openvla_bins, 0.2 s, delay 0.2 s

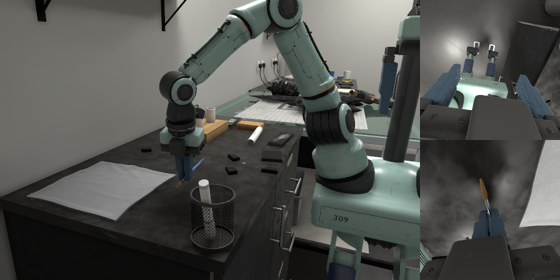R -61 85 790, 4 89 46, -97 -8 25, 7. L 310 -46 453, 0 96 29, -92 -12 38, 94. Camera 355, 1 -96 -29

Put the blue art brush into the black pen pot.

129 106 101 102 134 146 0 128 128 128 128 128 128 255
